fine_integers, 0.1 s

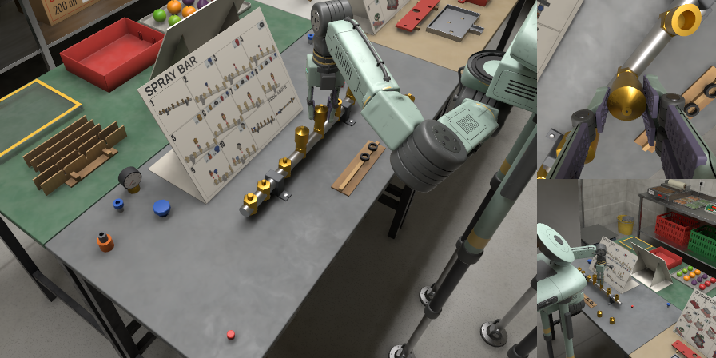R 553 150 114, 0 0 -100, -80 -60 0, 32. Base. Camera 177 935 830, 37 -55 -75, -83 -56 0
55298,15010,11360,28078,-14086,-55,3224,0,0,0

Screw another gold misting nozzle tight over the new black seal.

55311,15020,10916,28075,-14080,-45,2260,2,2,0
